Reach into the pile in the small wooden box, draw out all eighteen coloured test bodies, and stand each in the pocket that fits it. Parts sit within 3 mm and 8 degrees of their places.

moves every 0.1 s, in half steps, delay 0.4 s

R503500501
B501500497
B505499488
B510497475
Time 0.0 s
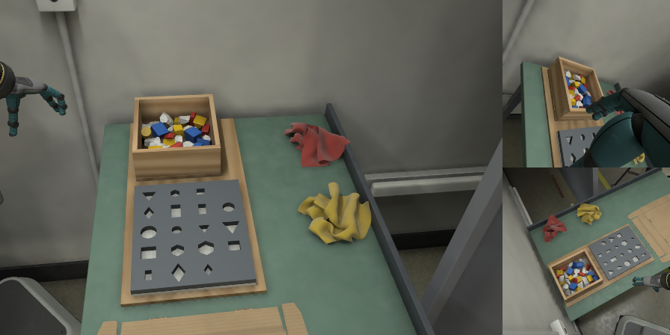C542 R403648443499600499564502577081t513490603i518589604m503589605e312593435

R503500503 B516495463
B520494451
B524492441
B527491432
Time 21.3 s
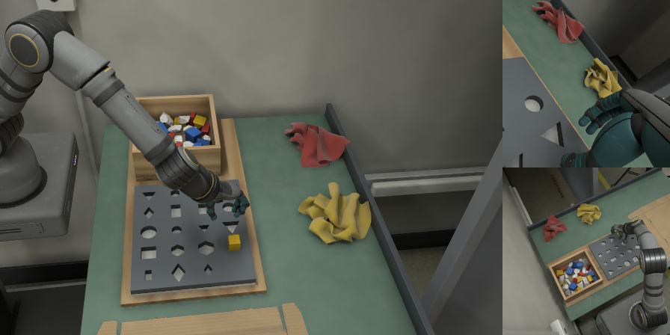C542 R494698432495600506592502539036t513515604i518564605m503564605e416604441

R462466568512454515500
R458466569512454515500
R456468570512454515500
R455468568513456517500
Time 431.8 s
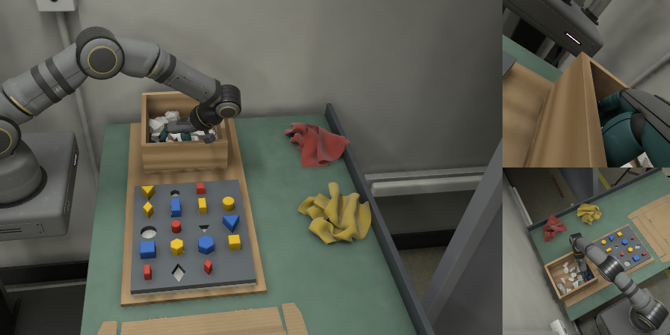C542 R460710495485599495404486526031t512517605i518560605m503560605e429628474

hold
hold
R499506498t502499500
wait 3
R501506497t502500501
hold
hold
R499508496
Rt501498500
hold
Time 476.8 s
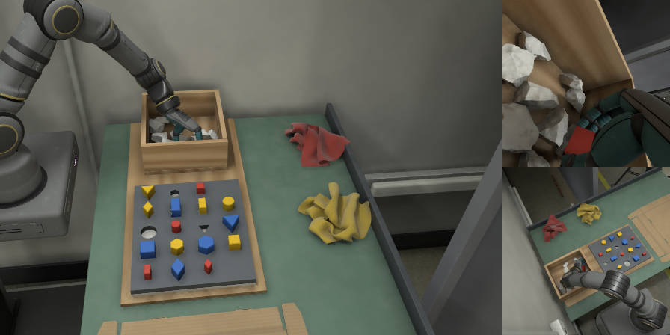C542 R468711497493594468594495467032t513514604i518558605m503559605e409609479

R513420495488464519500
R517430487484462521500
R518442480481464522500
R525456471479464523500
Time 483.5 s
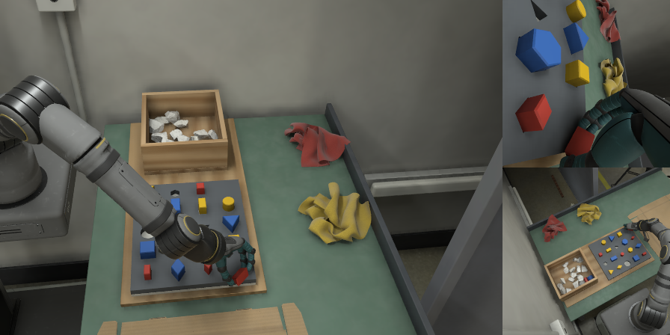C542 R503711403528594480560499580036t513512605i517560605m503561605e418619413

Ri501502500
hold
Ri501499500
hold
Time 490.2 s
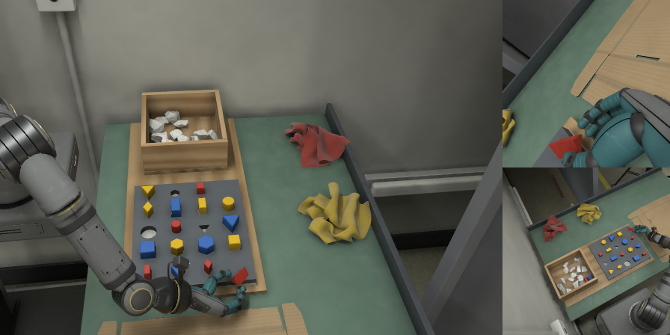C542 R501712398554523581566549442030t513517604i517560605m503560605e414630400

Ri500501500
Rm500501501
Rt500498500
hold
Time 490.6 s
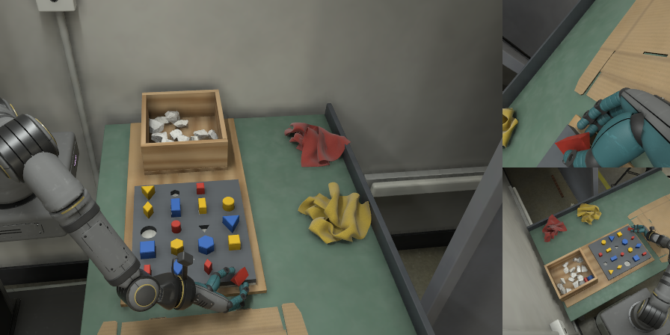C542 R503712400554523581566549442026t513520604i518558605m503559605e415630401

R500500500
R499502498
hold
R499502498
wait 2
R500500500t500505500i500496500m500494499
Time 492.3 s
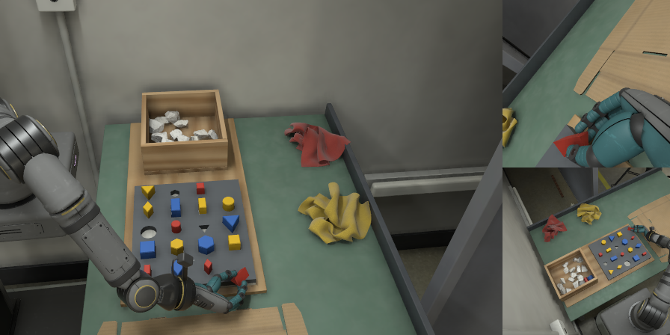C542 R503712399554523581566549442015t513525604i518553605m503551605e415630401

Ri500497499m500497499
Rt500504499
hold
hold
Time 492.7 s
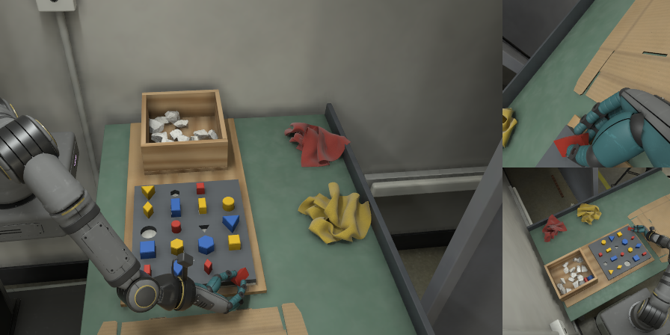C542 R503712399554523581566549442013t513525604i518550605m503551605e415630401

R501496502
R501492502
R501484502
R501478502m500496498
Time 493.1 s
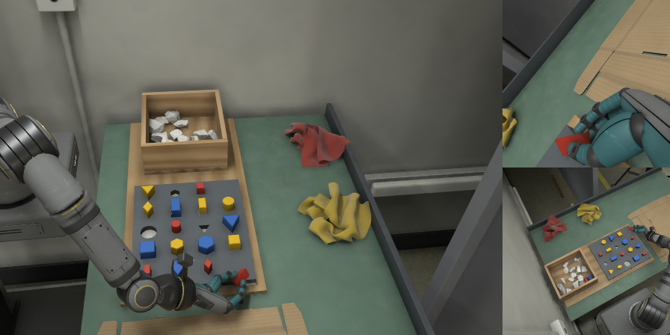C542 R503712399554523581566548442010t513528604i518550605m503551605e415630401

R499472503
R500468504
R498470505m501497499
R499474503t500503499m501499500
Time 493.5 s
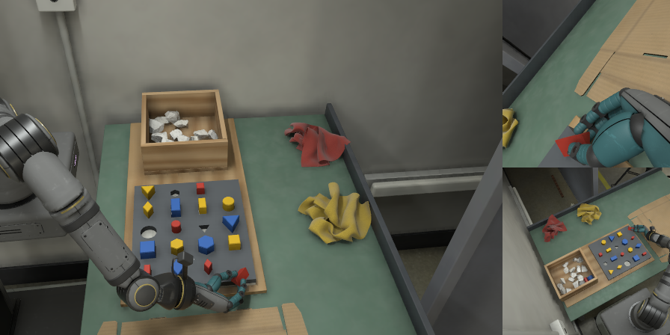C542 R503711399554524581566549442010t513528604i518550605m503551605e415629401

R501484502t500502500i499499500
hold
hold
Ri500498499
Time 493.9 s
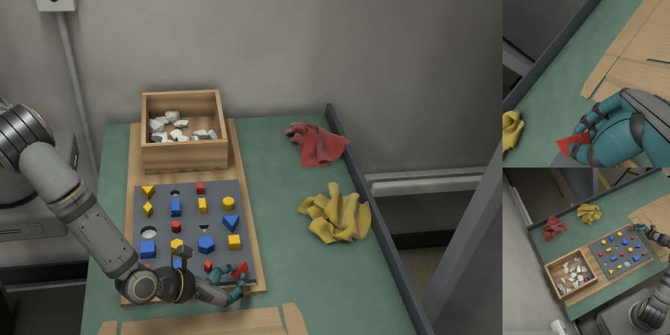C542 R502707400554524581566549442009t513528604i518550605m503549605e414626402

R500498500
hold
R500498500499498498500
R499496503495496498500
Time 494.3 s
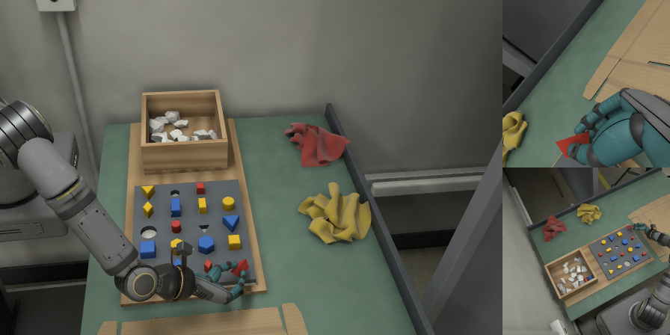C542 R502705400554524581566549442010t513527604i517550605m504550605e414625403

R497494503490490495500
R497490508480482493500t501504499i500498500
R497486510473476491500
R497482514468472489500
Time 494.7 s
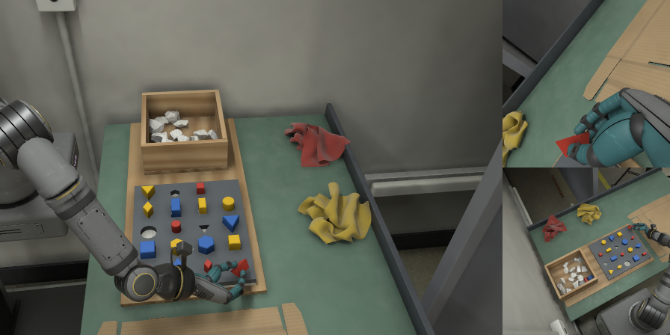C542 R502705400553523581566548443010t513527604i518550604m504549605e414624403

R495482515467470487500
R496480517467468487500
R496480517467468487500
R494480517466468489500
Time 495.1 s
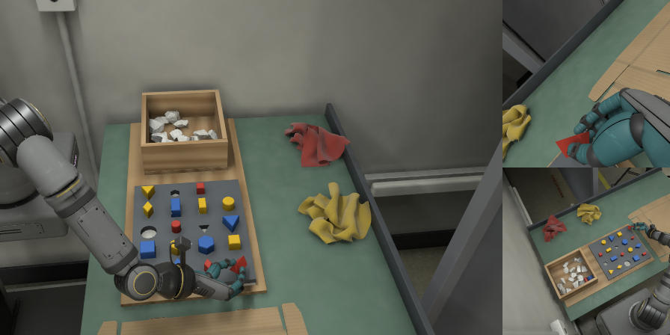C542 R502704401547530583573540444010t513527604i518550605m504549605e413624403

R493480520466470489500
R490480523465470487500
R490480525467468487500
R488482526467468487500
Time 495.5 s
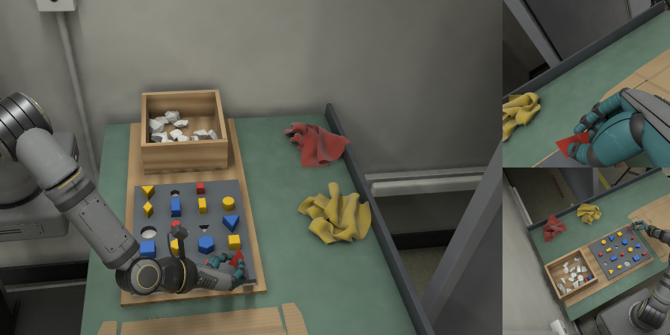C542 R500701404536542584584525452010t513527604i518550605m504549605e413622405

R488484526467468487500
R486486526465470487500
R486486526465468487500
R487488528466470489500
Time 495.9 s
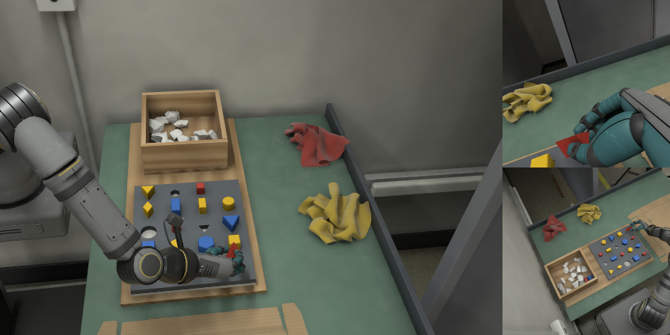C542 R499699407526555580592511463010t513527604i518550605m504549605e413619407

R487490528468468489500
R488492530468470489500
R486492531468468489500
R486492531465468487500
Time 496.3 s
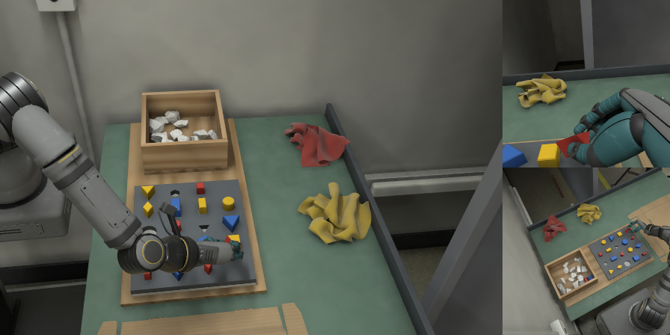C542 R496697411517567572597499478010t513527604i518550605m504549605e412616409

R485492534465468487500
R485494534465468487500
R485496534467468487500
R485498534468470489500
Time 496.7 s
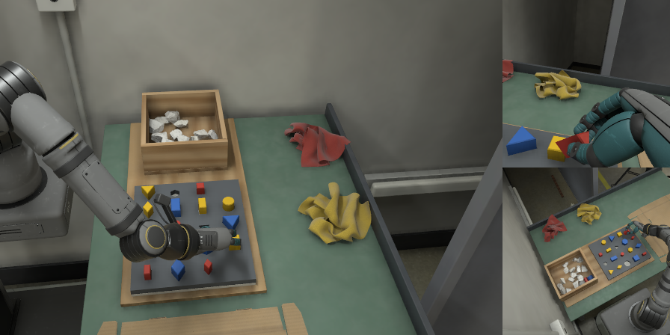C542 R494696414511577563599491492010t513527604i518550605m504549605e411613412

R485500534468470489500
R484498536466470489500
R482500537465468487500
R481500535465468487500
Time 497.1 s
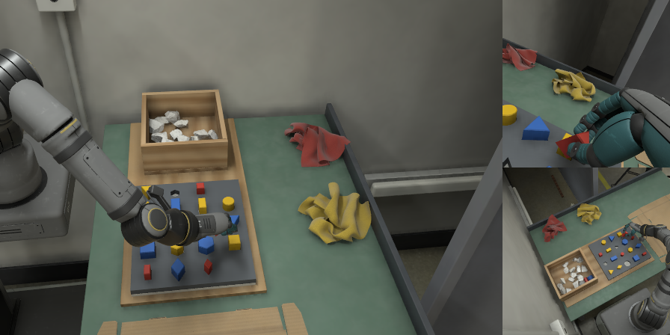C542 R491696419507588547598484514010t513527604i518550605m504549605e409609415

R481502535465468487500
R482502537466468489500
R484502536466470489500
R484502536468470489500
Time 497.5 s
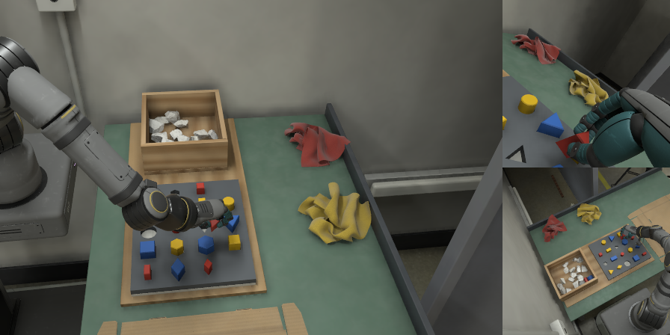C542 R488696424507594532593482533010t513528604i518550605m504549605e408606419

R484502536467470487500
R484504536468470489500
R483508534468470489500
R485520527476476492500
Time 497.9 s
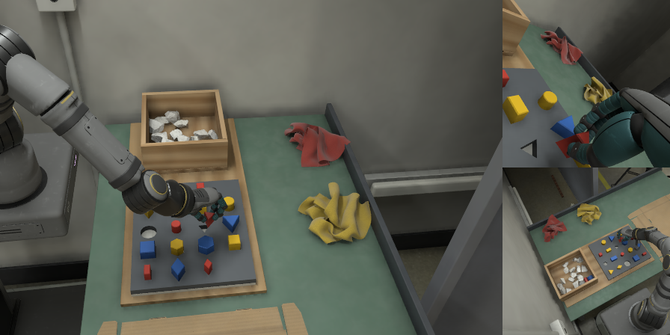C542 R486697429509598516585484551009t513528604i518550605m504549605e406603422

R486532518483484494500
R490538508
R494536502
R497524499
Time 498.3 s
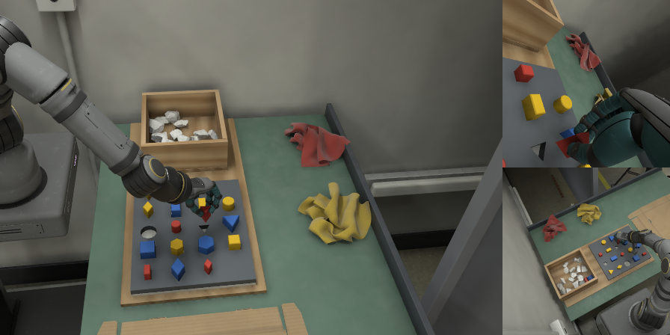C542 R483698434514599500575489566009t513528604i518550605m504549605e404600426

hold
hold
hold
hold
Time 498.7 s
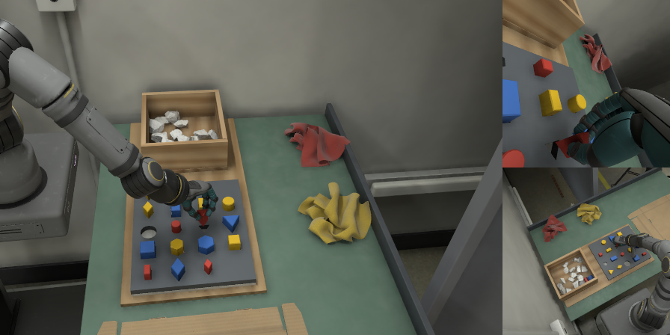C542 R482702435517599496571491570009t513528604i518550605m504549605e404601425

R503504501
R504506500501498502500
R505510502503498503500
R504512500504498505500
R504514500
R506512500503500503500
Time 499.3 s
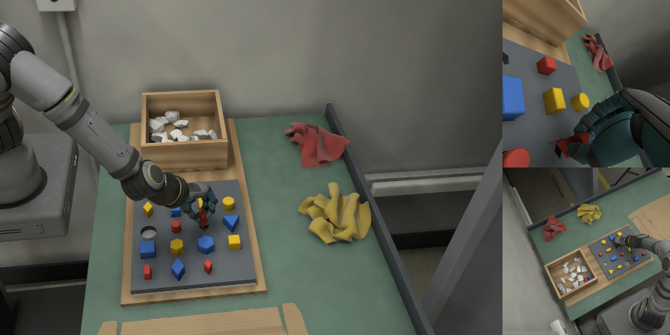C542 R482704435517599496571491570009t513528604i518550605m504549605e405602424

R504510500
hold
R502502499
hold
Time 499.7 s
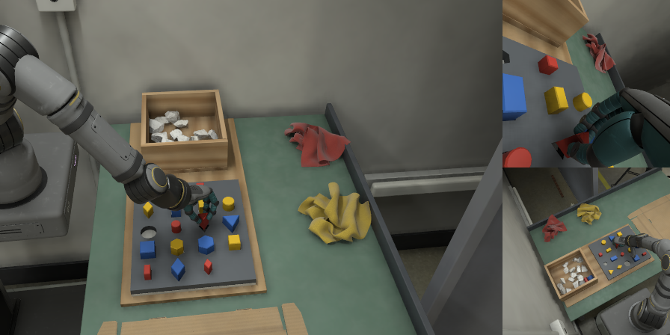C542 R482706436515599497570491571009t513528604i518550605m504549605e407604423

hold
R500502500501500502500
R500504500
R500508500
R500510500
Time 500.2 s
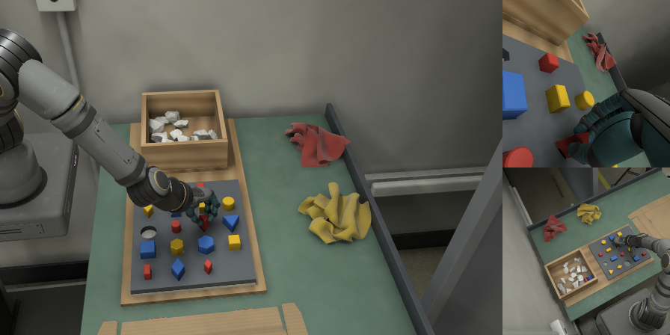C542 R483707436514599498571491570009t513528604i518550605m504549605e408605422

R499512498
R499514498
R499514498
R502512499e510504498
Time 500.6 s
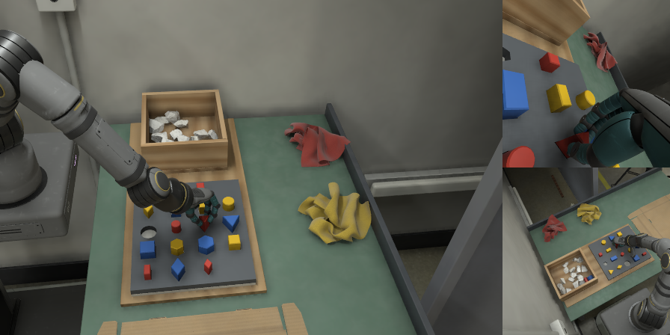C542 R483708436513599499571491570009t513528604i518550605m504549605e408605422

hold
hold
hold
hold
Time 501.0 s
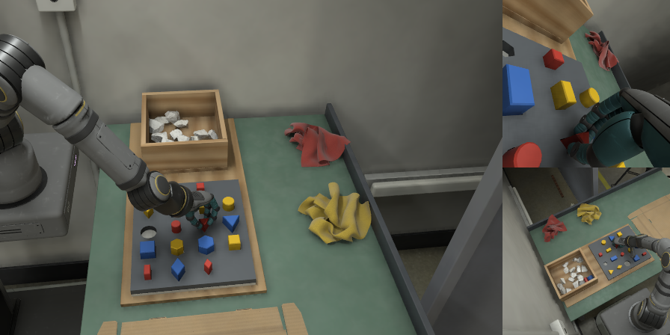C542 R483710435513599499571491570009t513528604i518550605m504549605e409606420

Rt500503499m500499500
Rt500501500i500499500m500499500
Rt500499500i500501500m500501500
Rt500498500i500502500m500502500
Rt500498500i500503500m500503500
Rt500497500i500503500m500503500
Rt500494500i500507500m500507500
Rt500489500i500511500m500512500
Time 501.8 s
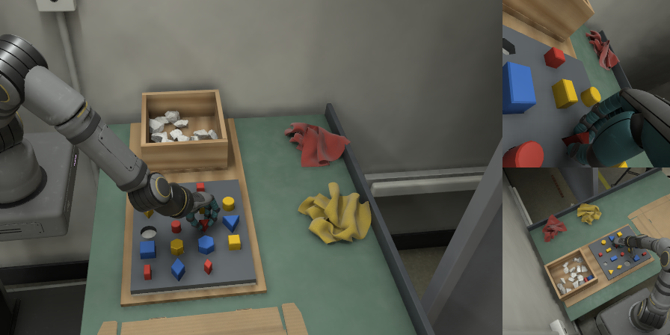C542 R483711435513599499571491570011t513526604i518550605m504550605e410606421

Rt500489500i500512500m500513500
hold
hold
Rt500498500i500502500
hold
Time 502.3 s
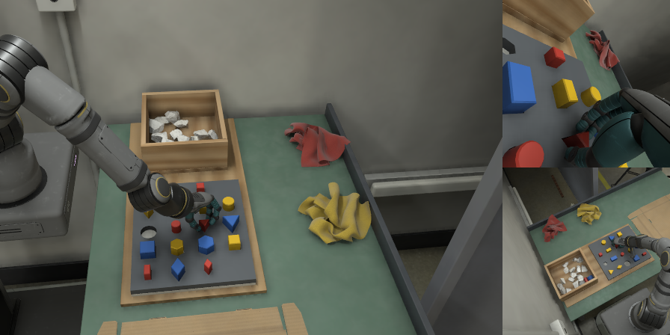C542 R483711435513599499571491570024t513521604i518557605m504557605e410606421

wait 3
R500488500
R498476501500498500500
R497462508500496500500
R494456519502490499500
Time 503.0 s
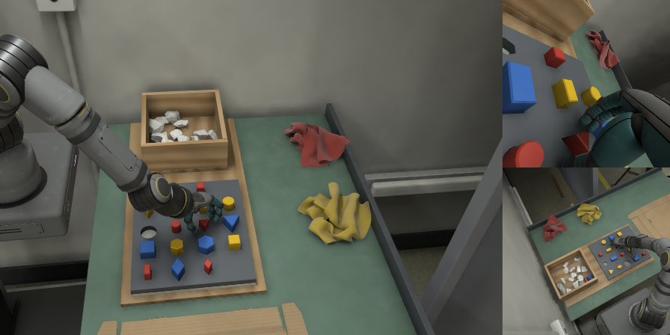C542 R483711435513599499571491570041t513513604i518566605m504566605e410606421

R493460543504480500500
R492466569506468500500
R490468592508462499500
R488464603508460499500
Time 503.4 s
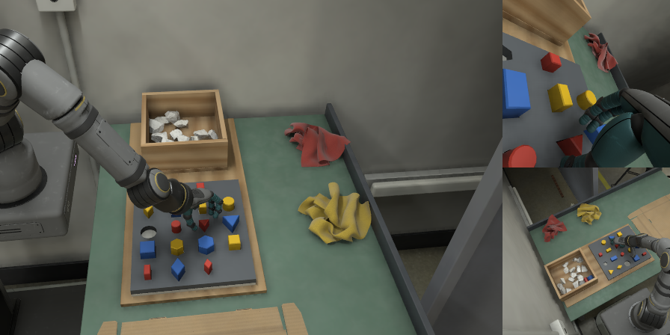C542 R482707436513599499570491571041t513513604i518566605m504566605e409605422

R483458609509462501500
R479452608509464501500
R476446605507466502500
R470440603507468502500
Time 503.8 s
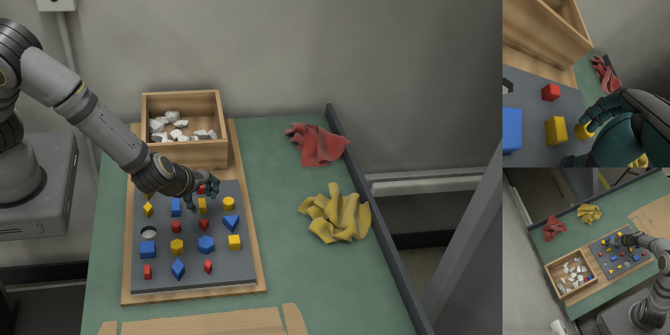C542 R481702446514599504558489581041t513513604i518566605m504566605e408602426

R470436601505468502500
R466436603504470505500
R463444601502468506500
R459456601500468506500
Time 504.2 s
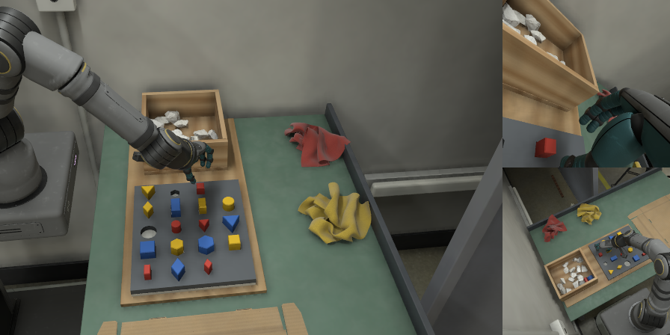C542 R478694463512599510542486590041t513513604i518566605m504566605e406600431

R454480599498468505500
R449502596498470505500
R449528586496474506500
R451548574496478506500
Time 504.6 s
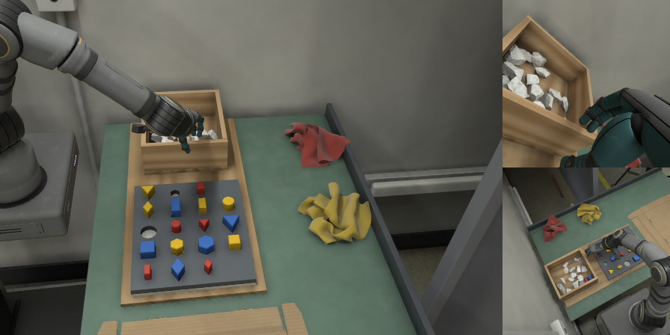C542 R472685479508599514527485595041t513513604i518566605m504566605e403597437

R458560559495482504500
R465566548497484503500
R472566538496488501500
R476564533496488501500
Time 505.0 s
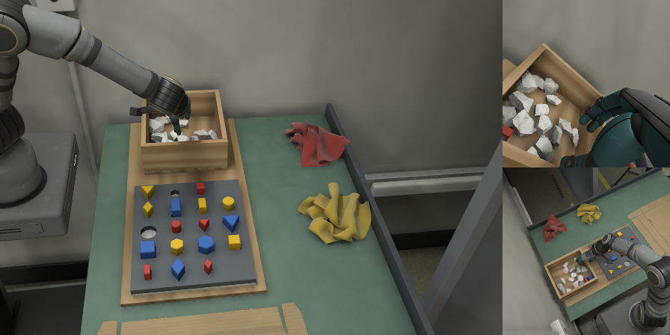C542 R465685493503599513512487598041t513513604i518566605m504566605e403596441

R481554529
R485542523498492501500
R490526514
hold
